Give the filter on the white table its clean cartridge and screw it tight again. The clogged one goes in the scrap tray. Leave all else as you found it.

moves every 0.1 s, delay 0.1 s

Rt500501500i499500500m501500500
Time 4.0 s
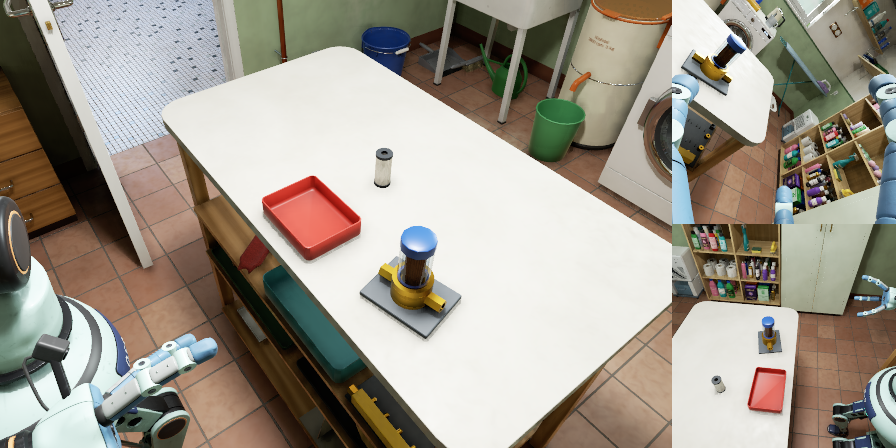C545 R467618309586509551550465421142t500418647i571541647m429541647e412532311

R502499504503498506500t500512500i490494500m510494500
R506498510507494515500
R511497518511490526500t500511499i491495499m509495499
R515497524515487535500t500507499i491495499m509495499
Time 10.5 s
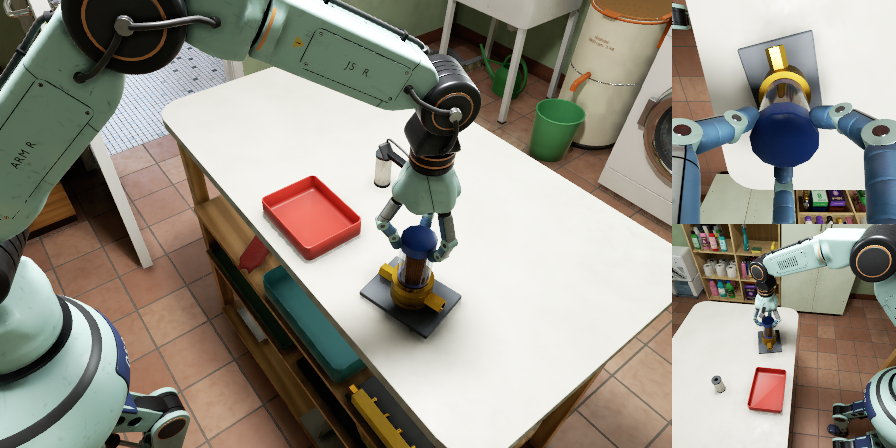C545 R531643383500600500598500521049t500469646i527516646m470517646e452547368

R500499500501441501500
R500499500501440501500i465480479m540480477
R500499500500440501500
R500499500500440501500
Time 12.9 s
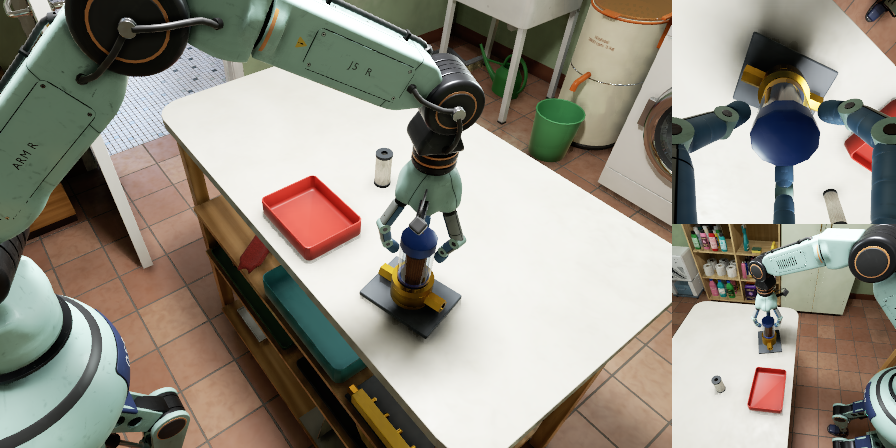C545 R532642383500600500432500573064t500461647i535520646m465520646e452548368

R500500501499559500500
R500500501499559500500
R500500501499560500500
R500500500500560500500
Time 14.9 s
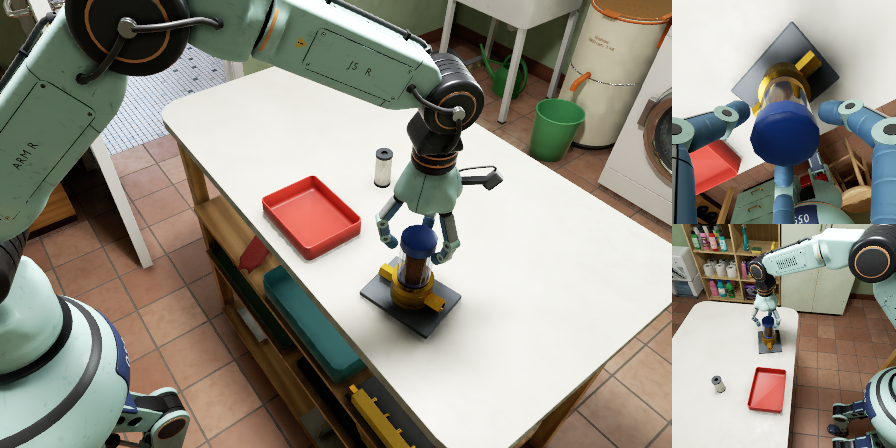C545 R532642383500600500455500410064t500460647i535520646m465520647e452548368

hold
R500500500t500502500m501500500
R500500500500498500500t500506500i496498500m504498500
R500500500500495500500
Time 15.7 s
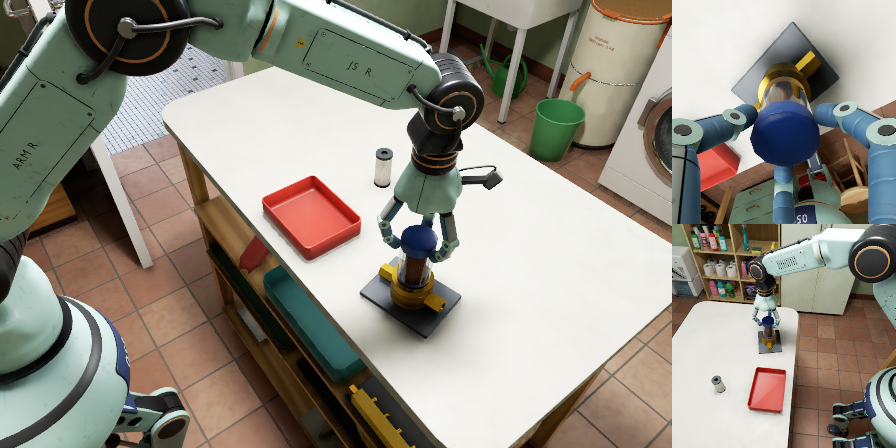C545 R532642383500600500458500409054t500467647i531519646m469517647e452548368

R500500500501466500500t500514495i485490495m517491494
R500500500501451500500t500526489i471482486m531483485
R500499499501443500500t500532485i463478478m538479477
R500499499500441500500t500531485
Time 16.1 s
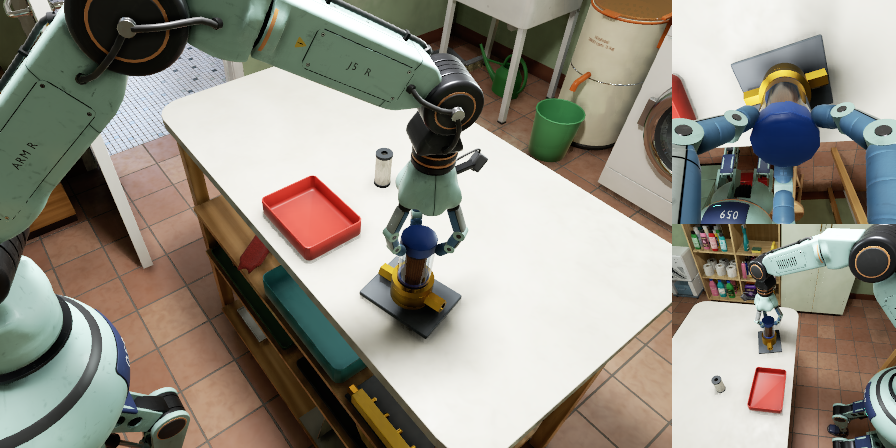C545 R532642383500600500514500401050t500469646i529517646m471516646e452548368

R500499499500440500500i465479479
R500499500501440500500
R501499499501441501500
R501499499501440501500
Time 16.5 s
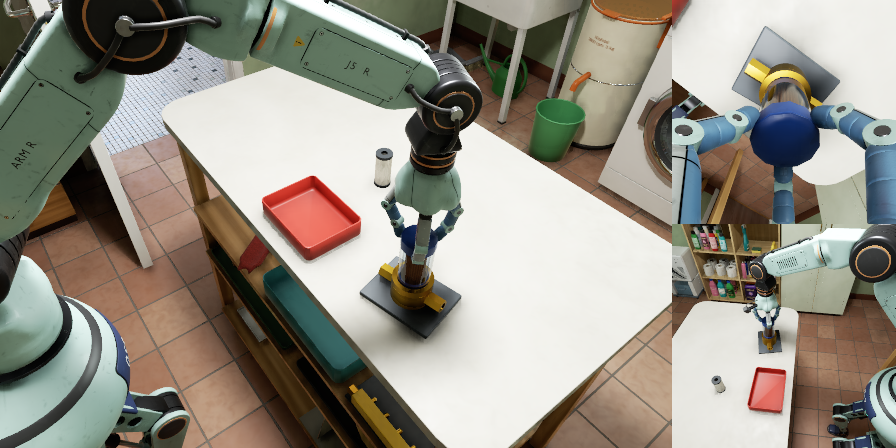C545 R531642383500600500585500448049t500469646i528517646m471516646e452547368

R501499500501439500500
R501499500501440500500
R501499500500440500500
R502499501500440500500
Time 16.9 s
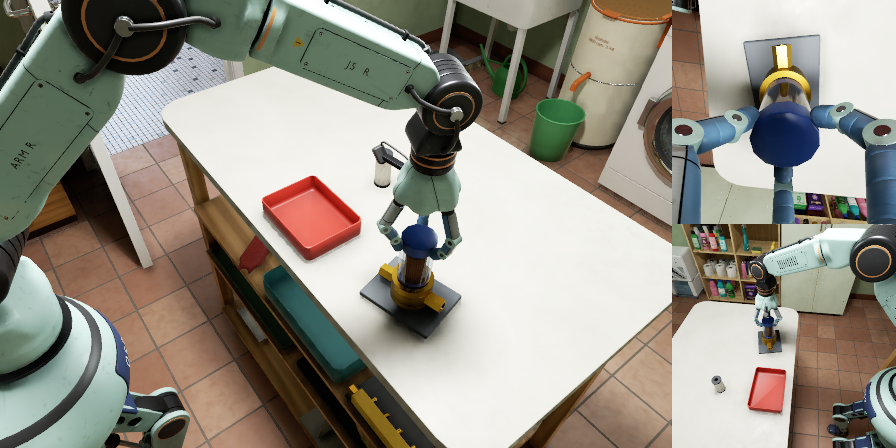C545 R531642383500600500597500524049t500469646i528517646m471516646e452547368

R502499501501440501500
R501499501501440501500
R501499501501440500500
R501499501500440500500
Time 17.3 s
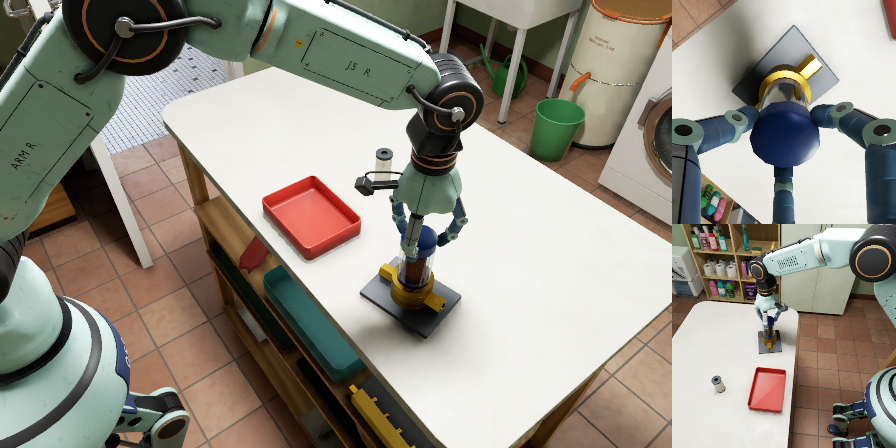C545 R531642383500600500532500595049t500469646i529516646m471516646e452547368

R501499502500439500500
R501499502501440501500
R500499502501440501500
R500499502500441500500
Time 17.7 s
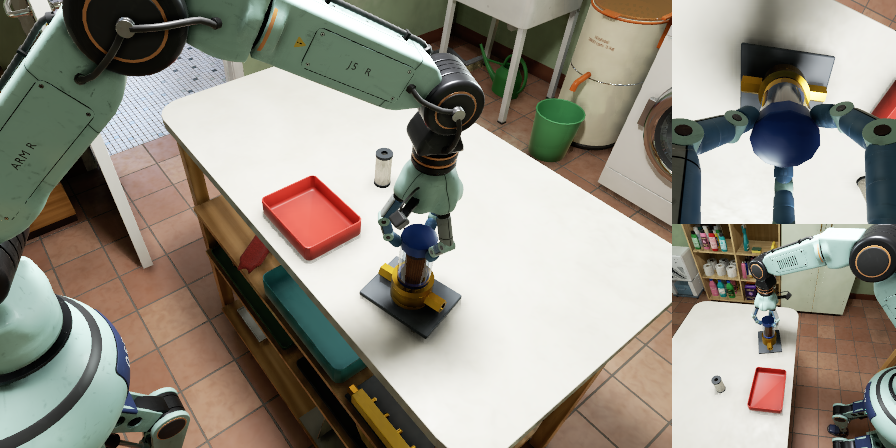C545 R532642383500600500445500584049t500469646i529516646m471516646e452548368

R500499502500456500500
R500499501500480501500
hold
R499499501500499500500i464481478
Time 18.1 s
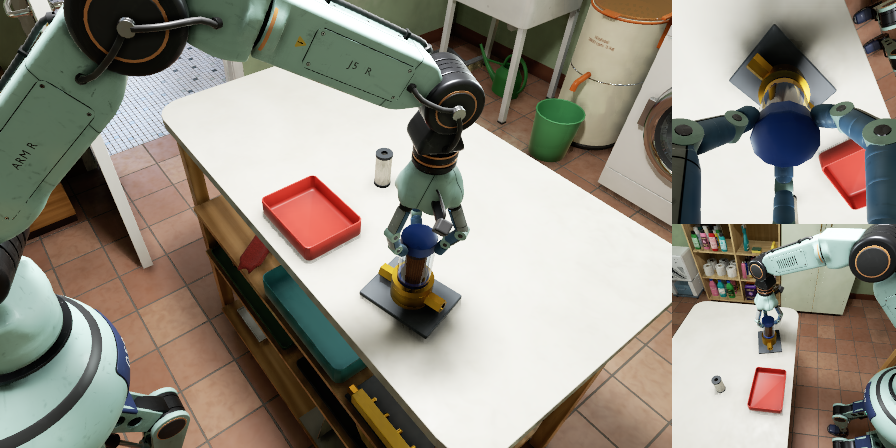C545 R532642383500600500411500546049t500469646i529516646m471517646e452548368

hold
Rt500529486i465482480m535480480
R499499501500499500500t500515495i482490493m518490493
R499499501500497500500t500499500i500499500m500500501
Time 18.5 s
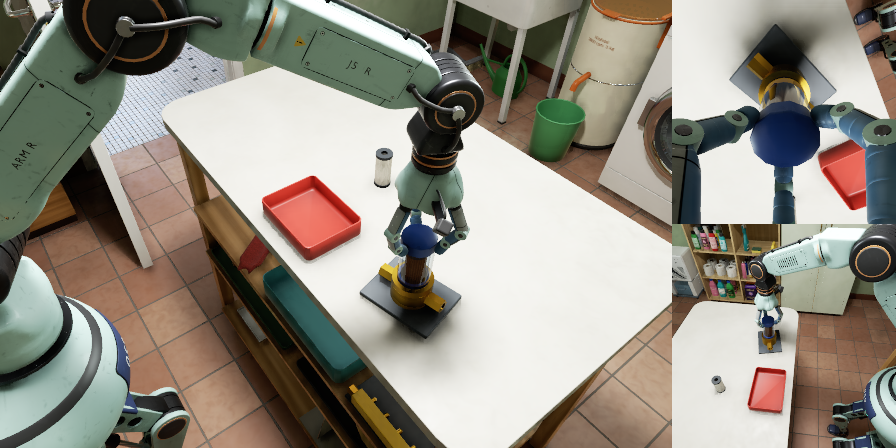C545 R532642383500600500411500545049t500469646i529517646m471516646e452547368

R499499501500497501500t500498500i502501500m498501500
R500500501500500501500t500496500i504502500m497502500
R500500501500515500500t500494500i505503500m495504500
R500500501500536500500t500493500i505504500
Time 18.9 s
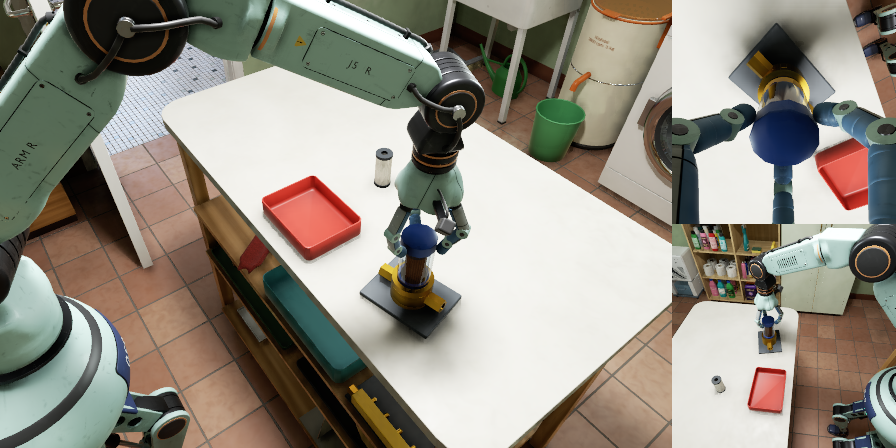C545 R532642383500600500411500545056t500465646i532518646m468517646e452548368

R500500500499551500500t500496500i502502500m498502500
R500500500499556500500
R500500500499558500500
R500500500499558500500
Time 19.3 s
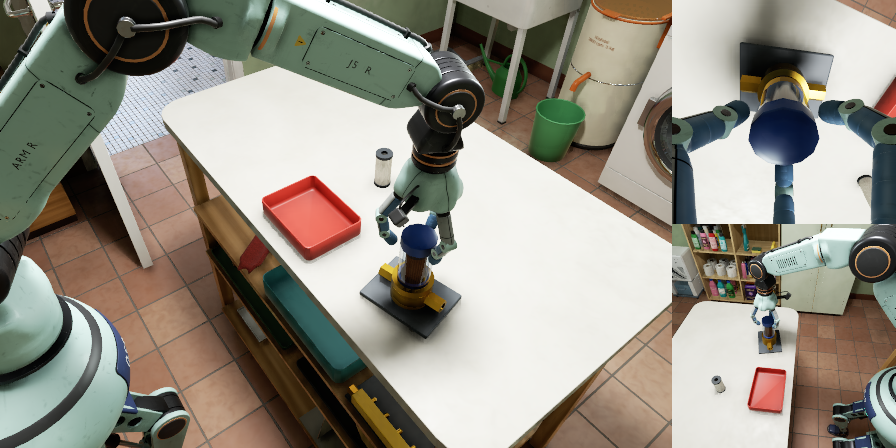C545 R532642383500600500465500594065t500460646i535520646m465520646e452548368

R500500500499559500500
R500500500500558499500
R500500500500558499500
R500499500499558500500
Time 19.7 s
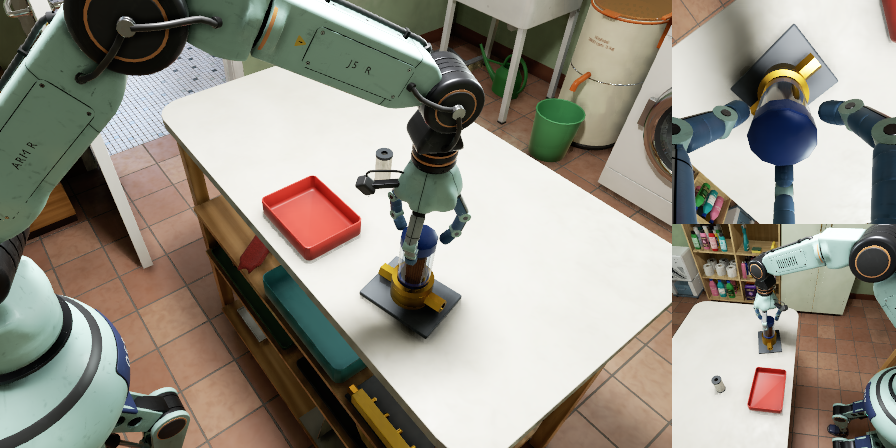C545 R532642383500600500550500587065t500460646i535520646m466520646e452548368

R500499500499559500500
R500500500500558500500
R500500500500559500500
R500500499499558500500
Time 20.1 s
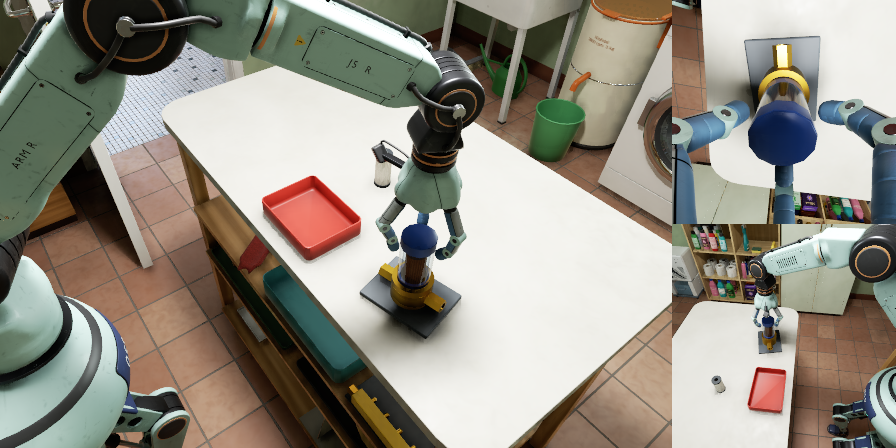C545 R532642383500600500598500517065t500460646i535520646m466520646e452547368

R500500500499558499500
R500500500499558499500
R500500500500559500500
R500500500500558500500
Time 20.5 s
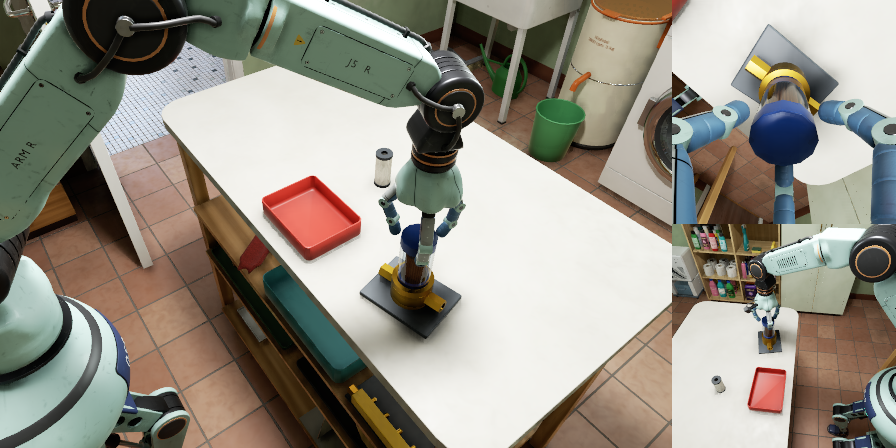C545 R532641383500600500583500444065t500460646i535520646m466520646e452547368

R500500500499558499500
R500500500499558499500
R500500500500558500500
R500500500500558500500
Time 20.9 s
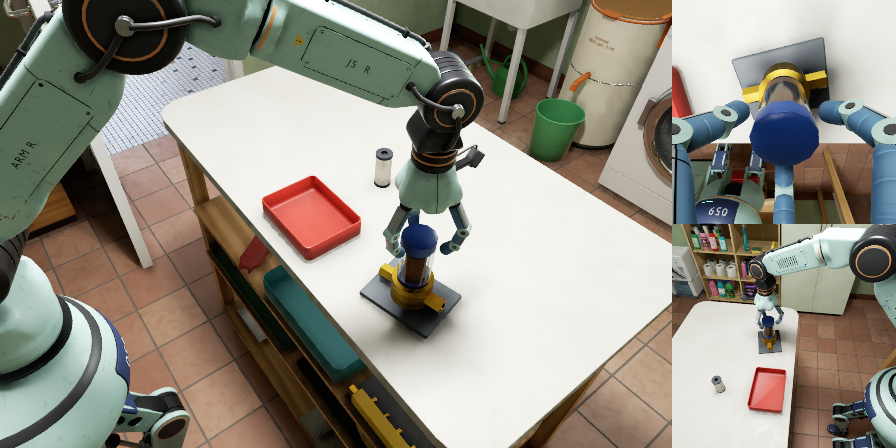C545 R532642383500600500500500400065t500460646i535520646m466520646e452547368

R500500500499543500500
R500500500499519500500
hold
hold
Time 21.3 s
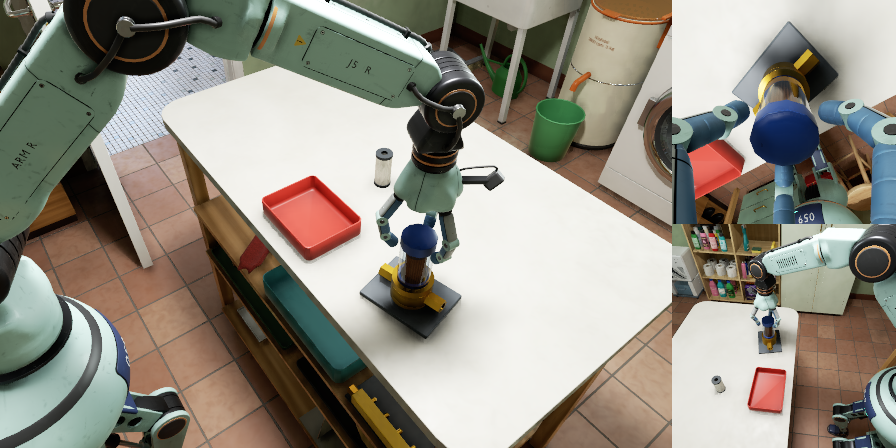C545 R532642383500600500451500413065t500460646i535520646m466520646e452548368

Rt500501500
R500500500500497500500t500505500i496498500m504498500
R500500500500495500500
R500500500500496500500t500505500i496498500m504498500
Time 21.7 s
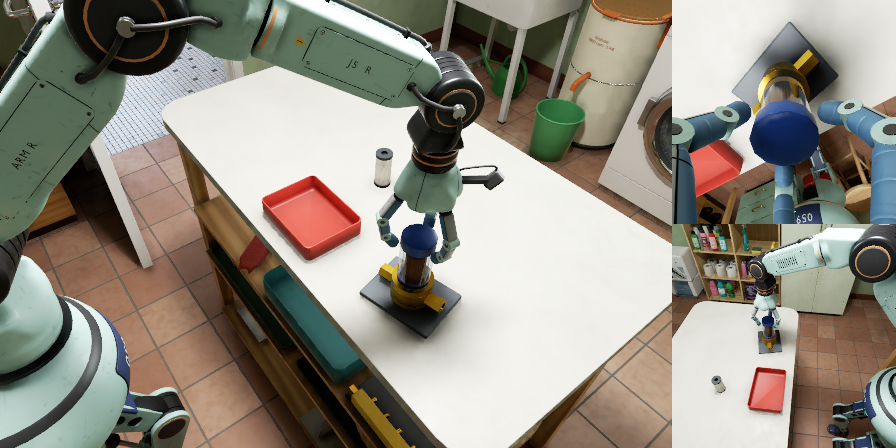C545 R532642383500600500454500411061t500462647i533520646m467519646e452548368

R500500500500496500500t500505500i496498500m504498500
R500500500500488500500t500505500i496498500m504498500
R500500500501476500500t500500501i496498500m499500500
R500500500501460500500t500506498i493495498m508496498
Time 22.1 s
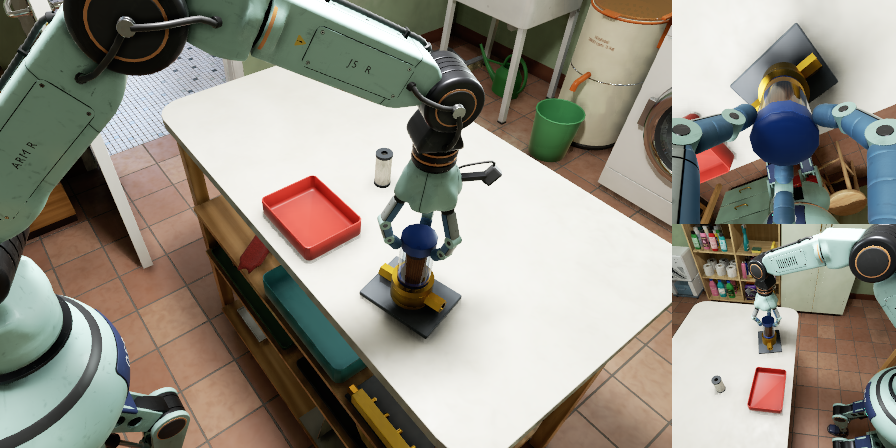C545 R532642383500600500467500405053t500466647i530518647m469518647e452548368

R500500500501447500500t500518493i479487491m523487490
R500500500500441500500t500529486i467480481m536480480
R500499500500440500500t500531485i465478478m538479477
R500499500501441501500
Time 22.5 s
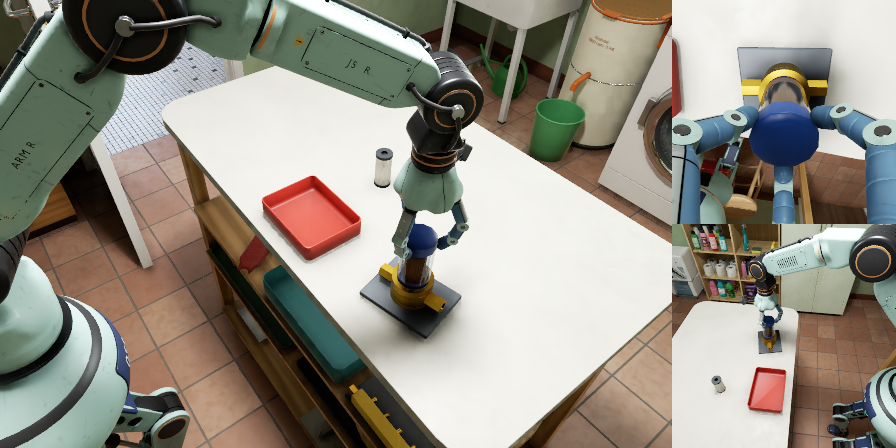C545 R532642383500600500544500410049t500468646i528517646m471517646e452547368

R500499500501441501500m537479478
R500499500501440500500i466479479
R500499500501439500500
R501499500501440500500
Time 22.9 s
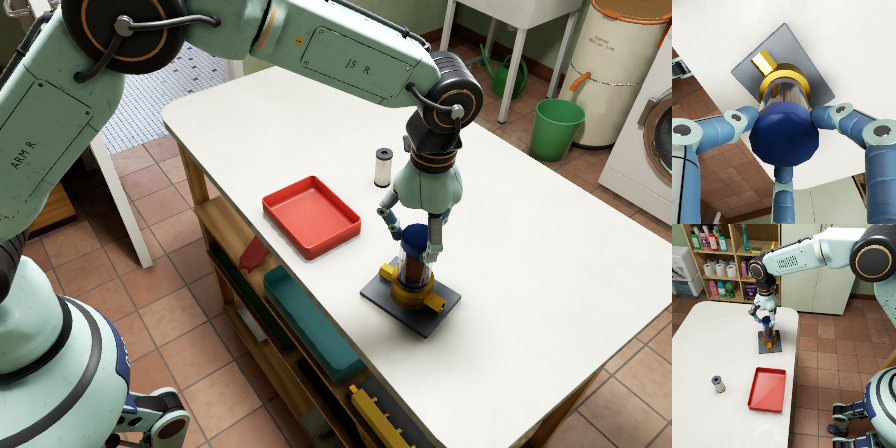C545 R531642383500600500594500467049t500468646i528517645m471516646e452547368

R501499500501440501500
R501499500501440501500
R501499500501440500500
R501499500501440500500
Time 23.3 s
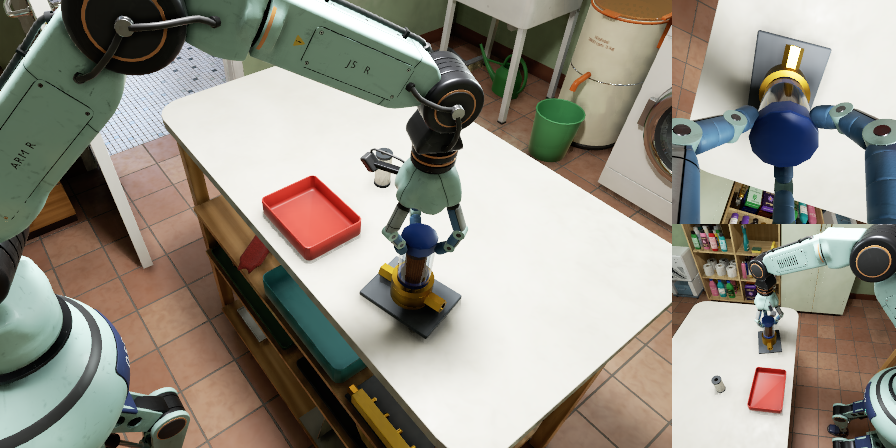C545 R531642383500600500585500553049t500468646i528516646m471516646e452547368

R501499501500441501500
R501499501500441501500
R501499501501439501500
R501499501501439500500
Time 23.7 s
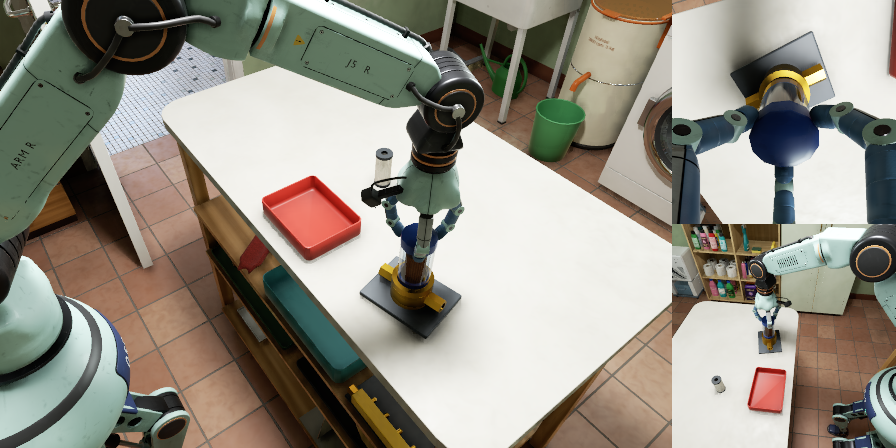C545 R531641383500600500500500600049t500468646i528516646m472517646e452547368

R501499501501441500500
R500499501500441501500
R500499501500444501500
R500499501500464500500
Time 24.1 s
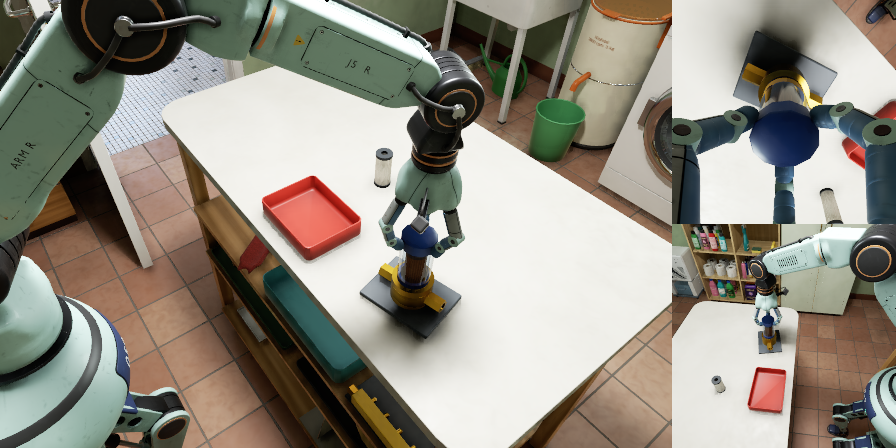C545 R532641383500600500423500564049t500468646i528516646m472517646e452547368

R500499501500487500500
Ri464480479
hold
Rt500523491i472485486m528483486
R500499501500498500500t500508498i490494497m510494497
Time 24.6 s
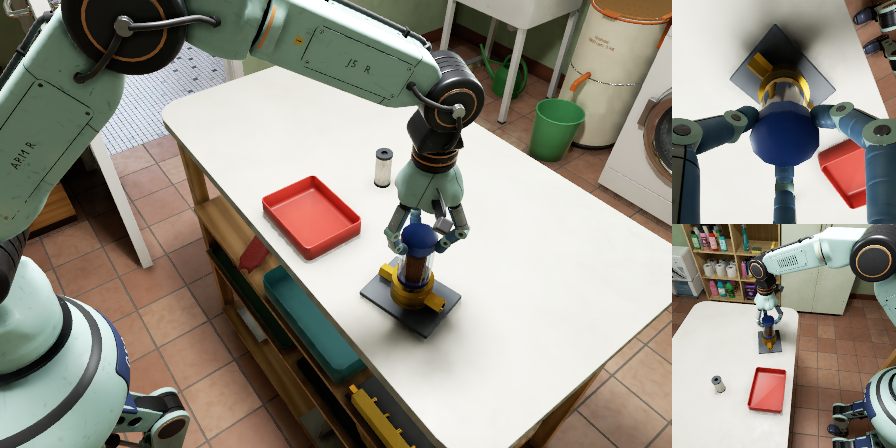C545 R532641383500600500411500545049t500469646i528516646m472517646e452547368

R500499501500496500500t500499500i501500500m499500500
Rt500497500i502501500m497501500
R500500501500504500500t500495500i504502500m496502500
R500500501500523500500t500494500i504503500m495503500
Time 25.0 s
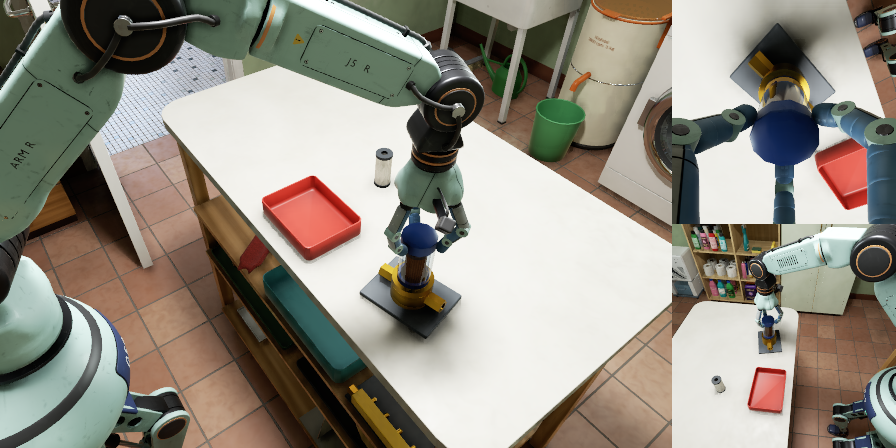C545 R532641383500600500409500542054t500466646i531517646m470518646e452547368

R500500500499543500500i504503500
R500500500499554500500i502502500
R500500500500557500500
R500500500500558500500
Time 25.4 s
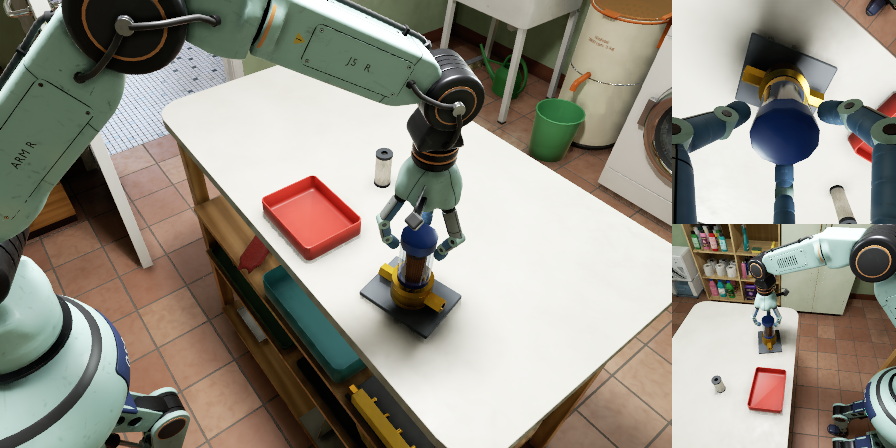C545 R532641383500600499445501583064t500460646i535520646m466520646e452547368

R500500499499558500500
R500500500499558500500
R500500500500558500500
R500500500500558500500
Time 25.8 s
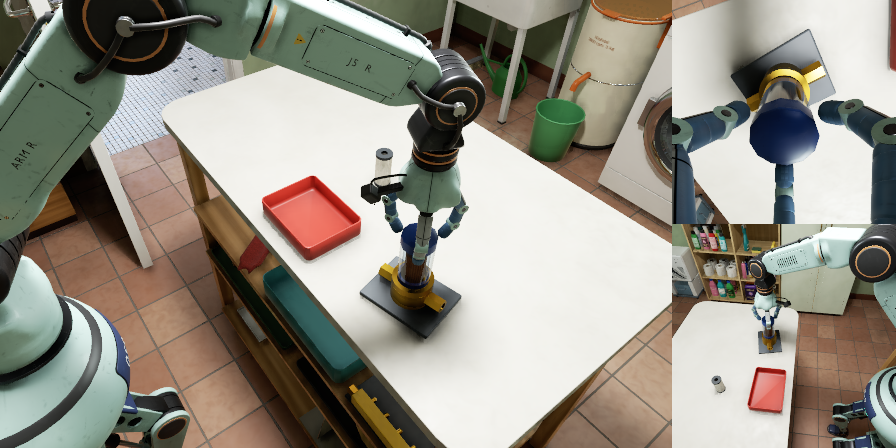C545 R532641383500600500528500596065t500460646i535520646m465521646e452547368

R500500500499559500500
R500501500499558500500
R500501500499558499500
R500500500500558499500
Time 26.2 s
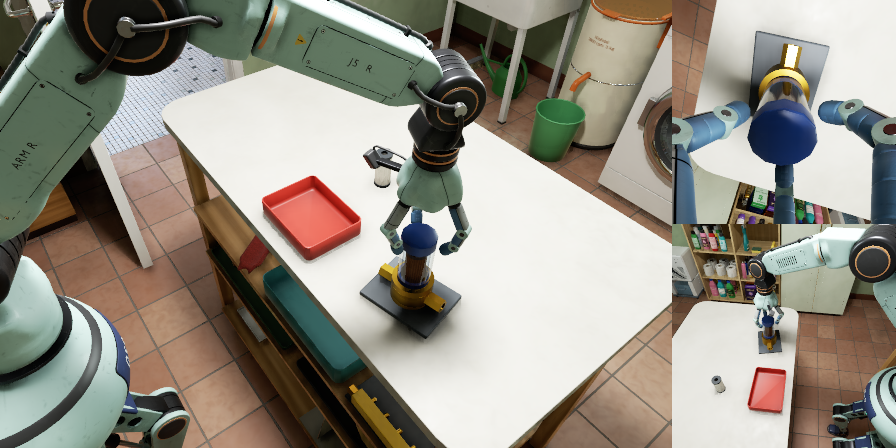C545 R532641383499600500592501540065t500460646i535520646m465521646e452548368

R500499500500558500500
R500500500500559500500
R500500500499559500500
R499500500499559500500
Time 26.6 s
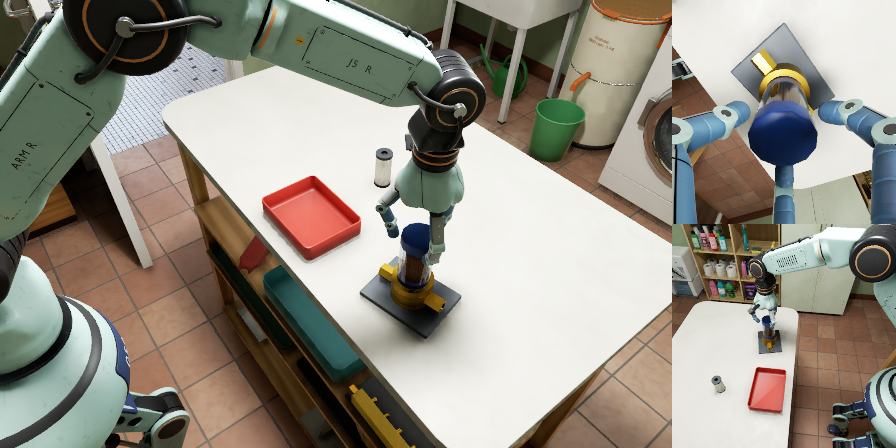C545 R532641383500600500594500466065t500460646i535520646m465521646e452547368

R500500500499558499500
R500500500499558499500
R500500500500558500500
R500500500500558500500
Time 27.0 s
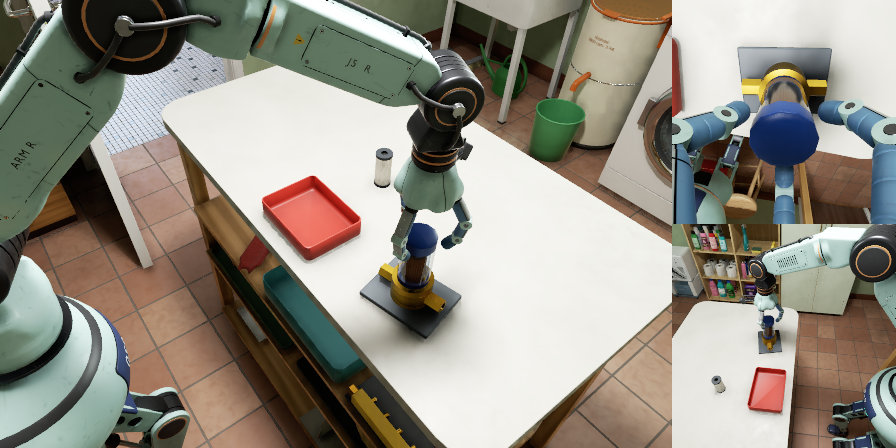C545 R532641383500600500523500403065t500460646i535520646m465521646e452547368

R500500500499555500500
R500500500499534500500
hold
hold
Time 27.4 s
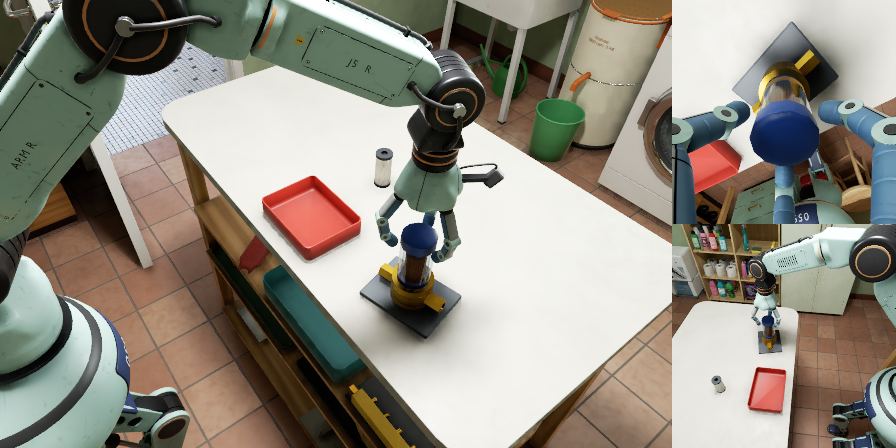C545 R532641383500600500455500411065t500460646i535520646m465521646e452547368

hold
R500500500500497500500t500504500i496498500m503498500
R500500500500495500500
R500500500500496500500t500504500i496498500
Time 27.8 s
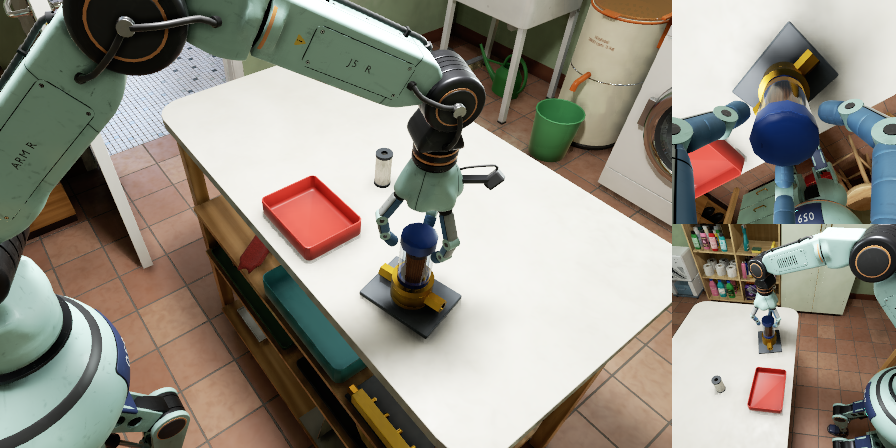C545 R532641383500600500453500412064t500461646i534520646m465520646e452547368

R500500500500496500500t500504500i496498500m503498500
R500499500500488500500t500504500i496498500m503498500
R500499500500476500500t500504500i496498500m503498500
R500500500501460500500t500499500i501500500m500500501
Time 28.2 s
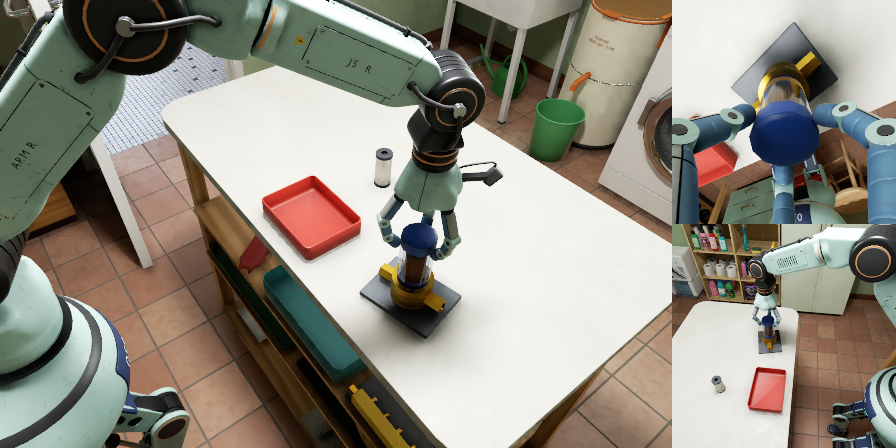C545 R532641383500600500463500407054t500466646i530518646m469518646e452547368

R500500500501447500500t500511497i487491495m514493496
R500500500501441500500t500523491i473483486m528484487
R500499500501441500500t500532485i463477477m538479477
R500499500500441500500t500530486i465478478m537480478
